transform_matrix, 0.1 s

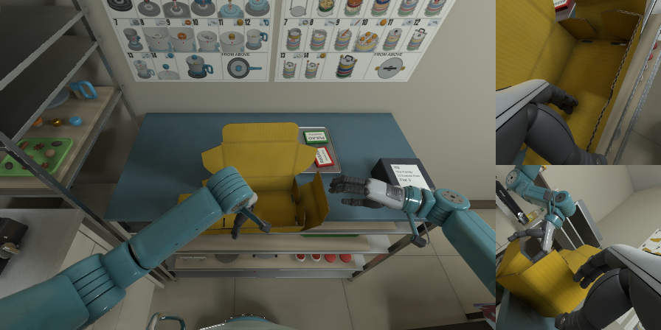R 432 -242 89, 34 68 -65, 12 66 74, 52, tips 15 13 125, 21 80 125, 4 81 126. L 380 19 33, -26 19 -95, -88 37 31, 84, tips 18 -4 124, 21 -106 124, 4 -101 125. Base. Head 0 52. Camera 115 0 622, 62 0 -79, 0 -100 0
right matrix: -0.934 0.120 0.337 0.432 0.330 0.656 0.679 -0.242 -0.140 0.745 -0.653 0.089; gripper: 0.052; thumb: 0.015 0.013 0.125; index: 0.021 0.080 0.125; middle: 0.004 0.081 0.126
left matrix: -0.406 -0.876 -0.261 0.380 -0.911 0.365 0.191 0.019 -0.072 0.315 -0.946 0.033; gripper: 0.084; thumb: 0.018 -0.004 0.124; index: 0.021 -0.106 0.124; middle: 0.004 -0.101 0.125
base: 0.000 0.000 0.000
head: 0.000 0.908

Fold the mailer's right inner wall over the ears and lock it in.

right matrix: -0.934 0.121 0.336 0.433 0.330 0.656 0.679 -0.243 -0.139 0.745 -0.653 0.088; index: 0.021 0.081 0.125
left matrix: -0.410 -0.858 -0.309 0.378 -0.909 0.359 0.212 0.021 -0.071 0.368 -0.927 0.026; gripper: 0.082; thumb: 0.018 -0.012 0.122; index: 0.021 -0.105 0.124; middle: 0.004 -0.111 0.125
head: 0.002 0.908
